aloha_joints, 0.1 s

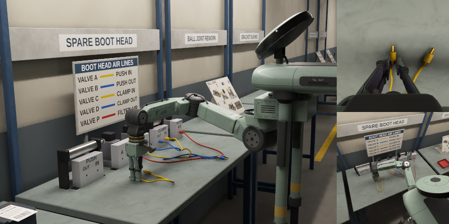R joints 20 106 -88 101 105 -88 84, 656 267 18, 2 0 -100, -5 -100 -1, 13. Torso joints 607. Base. Camera -225 1637 576, 46 -87 -18, -88 -47 -2
[0.346, 1.847, -1.544, 1.764, 1.830, -1.537, 1.471, 0.11, 0.607, 0.000, 0.000, 0.000]

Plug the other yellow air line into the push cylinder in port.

[0.347, 1.854, -1.534, 1.759, 1.839, -1.546, 1.469, 0.00, 0.607, 0.000, 0.000, 0.000]
